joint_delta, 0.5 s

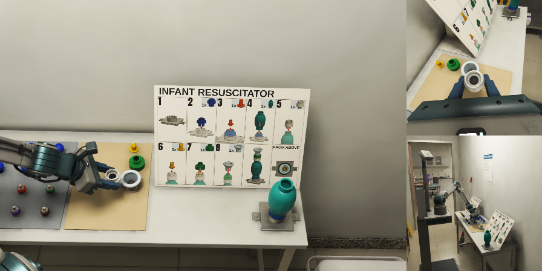R joints -50 68 -50 127 138 3 136, 492 -101 92, 26 -63 -73, -93 -37 -2, 43. Torso joints 612. Camera -250 -292 1188, 63 -4 -77, -2 -100 4

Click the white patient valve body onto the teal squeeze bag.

R522494493502492500494490
